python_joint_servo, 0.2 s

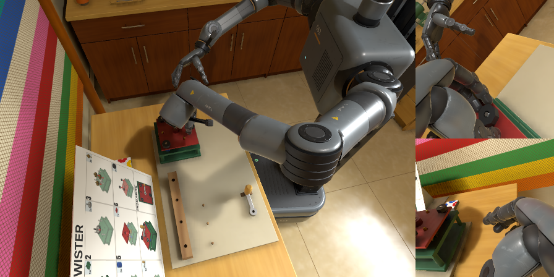R joints 21 71 -41 105 -64 23 -168, 526 -115 116, -9 80 -60, 100 9 -3, 96, tips 17 -13 122, 29 106 123, 6 107 125, -18 107 121. L joints 90 64 -94 103 132 -49 -59, 531 91 115, 0 1 -100, 12 99 1, 31, tips 17 -23 124, 26 -71 125, 6 -71 125, -13 -40 66. Torso joints 624. Base. Camera 508 615 827, -4 -55 -84, -100 4 2
right.servo_j([0.363, 1.245, -0.723, 1.825, -1.124, 0.408, -2.930])
right.gripper.move(0.096)
right.move_thumb(0.017, -0.013, 0.122)
right.move_index(0.029, 0.106, 0.123)
right.move_middle(0.006, 0.107, 0.125)
right.move_ring(-0.018, 0.107, 0.121)
left.servo_j([1.579, 1.117, -1.644, 1.798, 2.299, -0.847, -1.033])
left.gripper.move(0.031)
left.move_thumb(0.017, -0.023, 0.124)
left.move_index(0.026, -0.071, 0.125)
left.move_middle(0.006, -0.071, 0.125)
left.move_ring(-0.013, -0.040, 0.066)
torso.move(0.624)
base.move(0.000, 0.000, 0.000)

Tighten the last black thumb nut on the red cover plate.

right.servo_j([0.366, 1.247, -0.723, 1.826, -1.124, 0.409, -2.925])
left.servo_j([1.736, 1.191, -1.864, 1.985, 2.120, -0.528, -0.566])
left.gripper.move(0.032)
left.move_index(0.025, -0.071, 0.125)
torso.move(0.623)
